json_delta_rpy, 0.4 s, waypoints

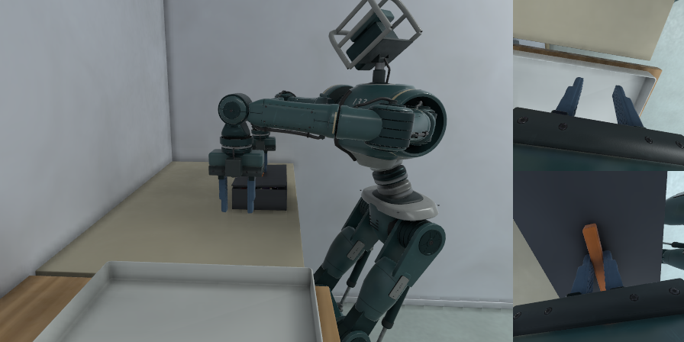R 338 -263 926, -3 3 -100, -95 30 3, 16. L 544 336 1003, 0 0 -100, -93 36 0, 46. Base. Camera 686 1105 1284, -23 -94 -25, -97 23 0

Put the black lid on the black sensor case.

{"right": {"position": {"x": 1.0, "y": -3.3, "z": -2.8}, "rotation": {"roll": -0.7, "pitch": -0.9, "yaw": 0.2}, "grip": 0.00}, "left": {"position": {"x": 0.0, "y": 0.0, "z": 0.1}}, "base": {"forward": 0.0, "left": -0.1, "turn_left": 0.0}}
